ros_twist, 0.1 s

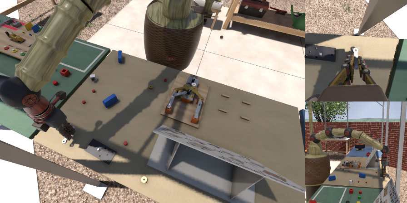R 739 -435 897, 1 0 -100, -22 -98 0, 11. Base. Camera 950 -89 1501, -55 -1 -83, -7 100 4

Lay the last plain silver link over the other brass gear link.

twist: {linear: {x: -0.070, y: 0.189, z: 0.040}, angular: {x: 0.02, y: 0.03, z: 0.30}}
gripper: {position: 0.000}
cmd_vel: {linear: {x: 0.000, y: 0.000}, angular: {z: 0.00}}
